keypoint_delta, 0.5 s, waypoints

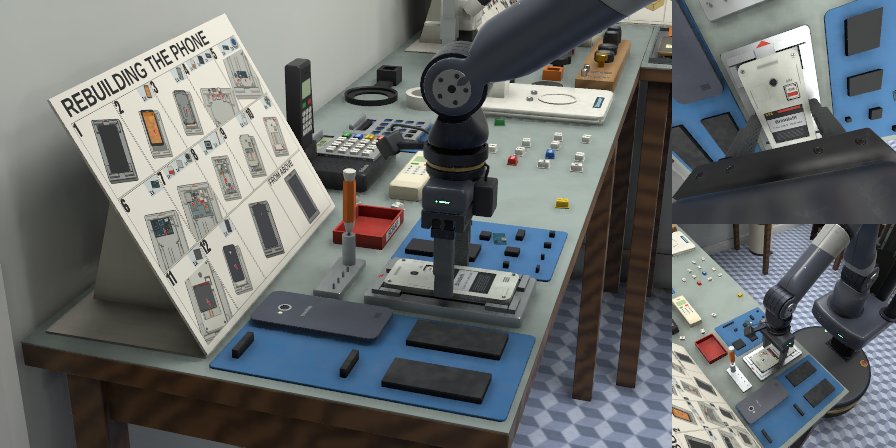R 123 508 1045, 0 100 0, 33 0 95, 69. Base. Camera 537, -1 39 92, 100 2 0

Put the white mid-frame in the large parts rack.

R500498500506499508495499491 B500500500
